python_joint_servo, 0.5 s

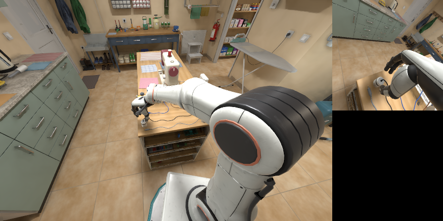R joints -38 8 115 25 29 -54, 468 404 102, 0 0 -100, 51 86 0, 56, tips 21 28 177, 34 105 178, 8 105 178, -14 57 94, -30 56 85. Torso joints 480. Camera 19 170 686, 67 10 -74, 16 -99 0
arm.servo_j([-0.659, 0.139, 2.011, 0.428, 0.506, -0.949])
arm.gripper.move(0.056)
arm.move_thumb(0.021, 0.028, 0.177)
arm.move_index(0.034, 0.105, 0.178)
arm.move_middle(0.008, 0.105, 0.178)
arm.move_ring(-0.014, 0.057, 0.094)
arm.move_little(-0.030, 0.056, 0.085)
torso.move(0.480)

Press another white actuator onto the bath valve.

arm.servo_j([-0.654, 0.222, 2.045, 0.635, 0.406, -1.127])
arm.gripper.move(0.057)
arm.move_index(0.033, 0.104, 0.178)
